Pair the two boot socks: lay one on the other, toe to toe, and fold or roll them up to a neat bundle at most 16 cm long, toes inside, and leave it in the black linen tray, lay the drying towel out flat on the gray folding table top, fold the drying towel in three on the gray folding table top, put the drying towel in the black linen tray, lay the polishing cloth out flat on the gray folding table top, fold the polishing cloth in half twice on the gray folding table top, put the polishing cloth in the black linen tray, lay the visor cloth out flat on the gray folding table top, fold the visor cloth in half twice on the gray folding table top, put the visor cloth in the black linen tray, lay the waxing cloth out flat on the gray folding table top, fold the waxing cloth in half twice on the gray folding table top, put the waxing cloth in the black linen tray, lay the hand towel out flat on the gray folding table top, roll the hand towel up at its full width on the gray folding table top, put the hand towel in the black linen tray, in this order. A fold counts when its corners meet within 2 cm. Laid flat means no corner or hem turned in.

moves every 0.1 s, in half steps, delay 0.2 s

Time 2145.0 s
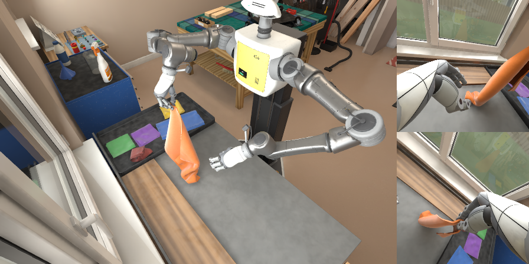C547 R459665449515598516427521435000t517544635i526559637m506557635r489551632e438631541 L507711408452571551574501568039t514477634i525422635m506422635r489421631e629646383

Rt503527489
Rt503527489
Rt503526489
Rt503526489
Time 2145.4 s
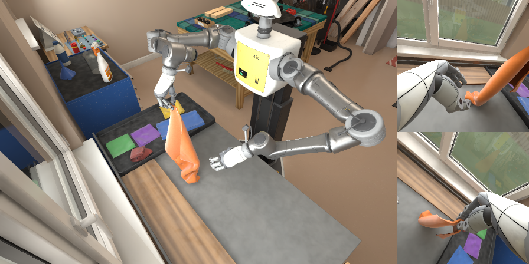C547 R459665449515598516427521435000t517544635i526559637m506557635r489551632e438631541 L507711408452571551574501568039t514477634i525422635m506422635r489421631e629646383

Rt503526489
Rt503527489
Rt503527489
Rt503526489
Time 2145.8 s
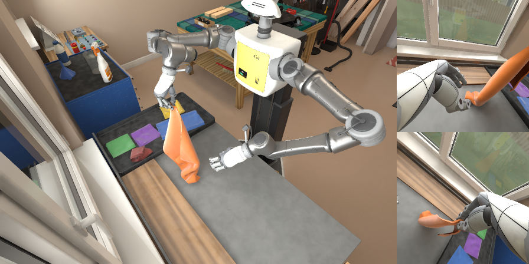C547 R459665449515598516427521435000t517544635i526559637m506557635r489551632e438631541 L507711408452571551574501568039t514477634i525422635m506422635r489421631e629646383

Rt503526489
Rt503526489
Rt503527489
Rt503527489
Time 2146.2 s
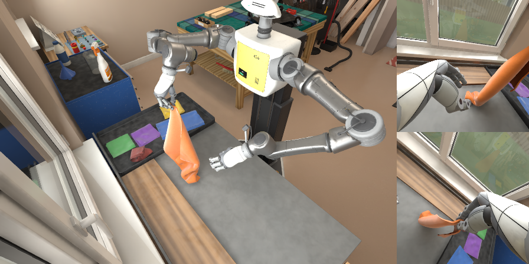C547 R459665449515598516427521435000t517544635i526559637m506557635r489551632e438631541 L507711408452571551574501568039t514477634i525422635m506422635r489421631e629646383

Rt503526489
Rt503526489
Rt503526489
Rt503527489
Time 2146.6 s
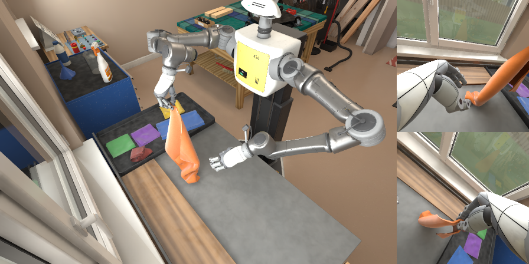C547 R459665449515598516427521435000t517544635i526559637m506557635r489551632e438631541 L507711408452571551574501568039t514477634i525422635m506422635r489421631e629646383

Rt503527489
Rt503526489
Rt503526489
Rt503526489
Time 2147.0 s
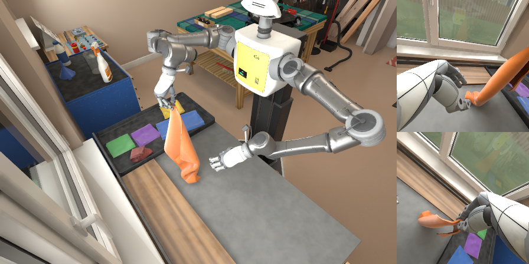C547 R459665449515598516427521435000t517544635i526559637m506557635r489551632e438631541 L507711408452571551574501568039t514477634i525422635m506422635r489421631e629646383

Rt503527489
Rt503527489
Rt503526489
Rt503526489
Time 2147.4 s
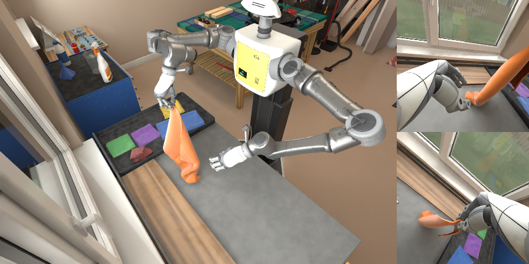C547 R459665449515598516427521435000t517544635i526559637m506557635r489551632e438631541 L507711408452571551574501568039t514477634i525422635m506422635r489421631e629646383

Rt503526489
Rt503527489
Rt503527489
Rt503526489
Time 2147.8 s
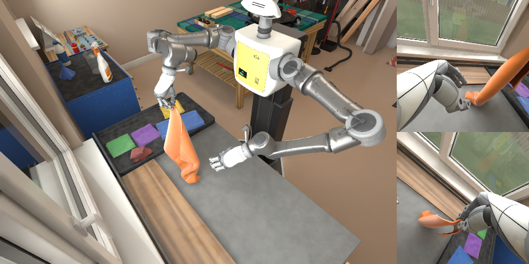C547 R459665449515598516427521435000t517544635i526559637m506557635r489551632e438631541 L507711408452571551574501568039t514477634i525422635m506422635r489421631e629646383

Rt503526489
Rt503526489
Rt503527489
Rt503527489
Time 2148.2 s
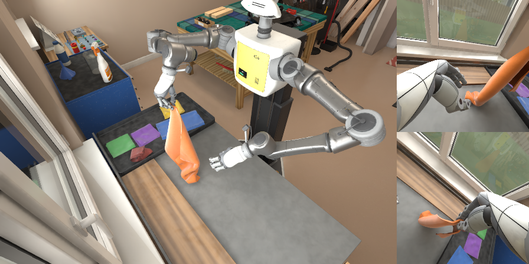C547 R459665449515598516427521435000t517544635i526559637m506557635r489551632e438631541 L507711408452571551574501568039t514477634i525422635m506422635r489421631e629646383

Rt503526489
Rt503526489
Rt503526489
Rt503527489
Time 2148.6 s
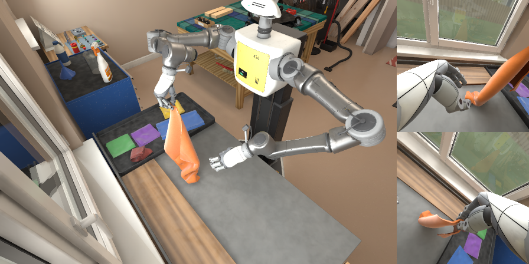C547 R459665449515598516427521435000t517544635i526559637m506557635r489551632e438631541 L507711408452571551574501568039t514477634i525422635m506422635r489421631e629646383

Rt503527489
Rt503526489
Rt503526489
Rt503526489 L500498507t500498500i500501500m500502500r500502500
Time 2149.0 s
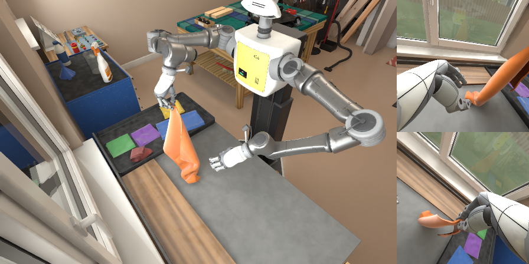C547 R459665449515598516427521435000t517544635i526559637m506557635r489551632e438631541 L507711408452571551574501568039t514477634i525422635m506422635r489421631e629646383

Rt503527489 L499500516500498503500t501495500i500504500m500504500r500505500e492508497
Rt503527489 L497502525504494505500
Rt503526489 L493506534507490507500t501496500i500504500m500504500r500505500
Rt503526489 L490506542509490509500t501496500i500504500m500504500r500505500
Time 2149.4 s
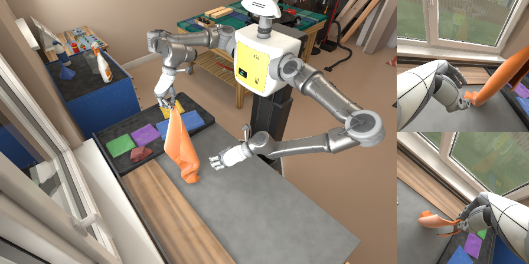C547 R459665449515598516427521435000t517544635i526559637m506557635r489551632e438631541 L506711410451571551573501568034t514474634i525424635m506424635r489424631e628647383

Rt503526489 L487506542508490510500i500504500m500504500e493568503
Rt503527489e500496500 L486504541508488510500t500499500i500501500m500500501
Rt503527489 L487504540509488511500t500494499i499502500m500501500e494576508
Rt503526489 L485504539509488511500t500499500i500501500m500501500e494580513
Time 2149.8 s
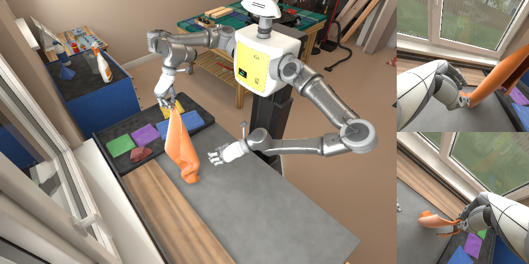C547 R459665449515598516427521435000t517544635i526559637m506557635r489551632e438631541 L504712418443564551567502574025t515470634i525429635m506429635r489429631e628656383

Rt503526489 L484508540508488510500t500495499i499502500m500502499
Rt503526489 L482506539508488510500t500502500i500499500m501500500e486584520
Rt503527489 L482510539509488511500t500499500i500501500m500501500
Rt503527489 L481510538509488511500t500492498i500504499m500502499e485590529
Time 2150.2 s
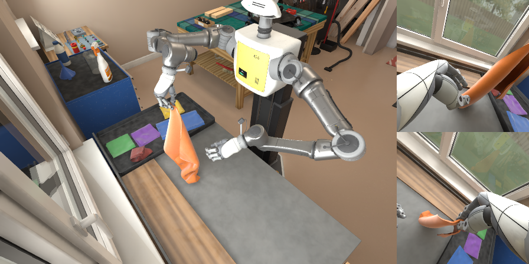C547 R459665449515598516427521435000t517544635i526559637m506557635r489551632e438630541 L500713425434557549561502580020t516467634i525430635m506430635r489430631e626672385

Rt503526489 L479508537508488510500t501485496i499508498m500504499e482592536
Rt503526489 L479508537508488510500t499503501i500499501m500500501e483594542
Rt503527489 L480506535508488510500m500499501
Rt503527489 L479508534506490509500
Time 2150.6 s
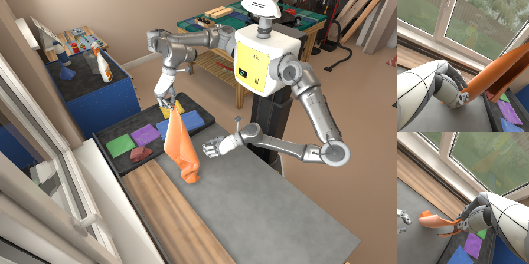C547 R459665449515598516427521435000t517544635i526559637m506557635r489551632e438630541 L496715431427549547554501584011t517460632i524434634m506432634r489430631e623690391

Rt503527489 L476508534504490508500
Rt503526489 L471510534504490508500e471576553
Rt503526489 L471510531504490508500e474580562
Rt503527489 L471512528504490508500
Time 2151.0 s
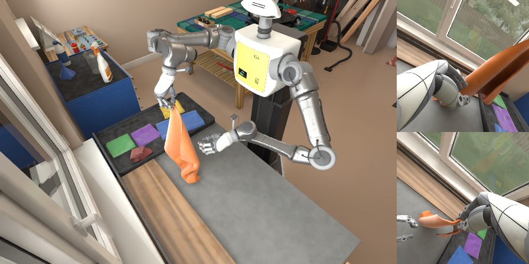C547 R459665449515598516427521435000t517544635i526559637m506557635r489551632e438630541 L490717439419541542547501588022t515468634i525430636m506431635r489430631e619706399

Rt503527489 L469510527503490510500
Rt503527489 L467510526503490510500
Rt503526489 L464510526504490508500
Rt503526489 L464508526504490508500e465548561
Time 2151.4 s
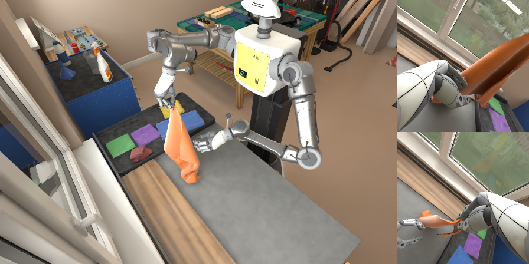C547 R459665449515598516427521435000t517544635i526559637m506557635r489551632e438630541 L483720444414535538540501592022t515468634i525430636m506431635r489430631e613720411

Rt503527489 L466508525503490507500e469548569
Rt503527489 L467510523503492507500
Rt503527489 L465510522
Rt503526489 L465508519
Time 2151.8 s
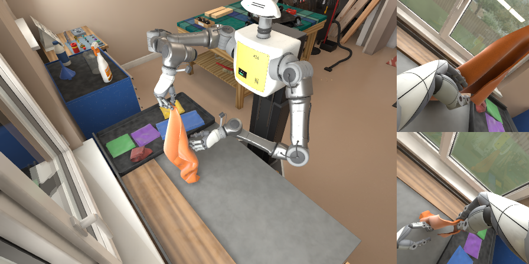C547 R459665449515598516427521435000t517544635i526559637m506557635r489551632e438630541 L475722449410530532534500594022t515468634i525430636m506431635r489430631e606731424

Rt503526489 L465506522
Rt503526489 L468506521e460506511
Rt503527489 L476504520
Rt503527489 L485500514
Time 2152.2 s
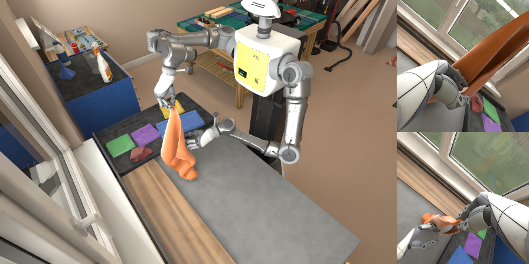C547 R459665449515598516427521435000t517544635i526559637m506557635r489551632e438630541 L467724453409528532533500594022t515468634i525430636m506431635r489430631e599735430

Rt503526489 L494500508
Rt503526489
Rt503526489
Rt503527489
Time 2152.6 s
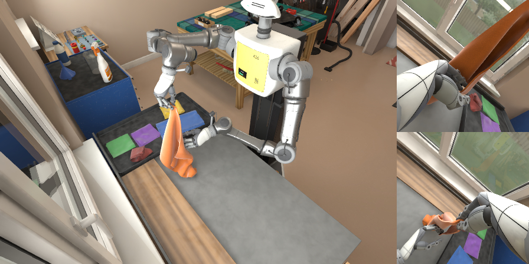C547 R459665450515598516427521435000t517544635i526559637m506557635r489551632e438630541 L464724455409528531533500594022t515468634i525430636m506431635r489430631e594736432

Rt503527489
Rt503526489
Rt503526489
Rt503526489
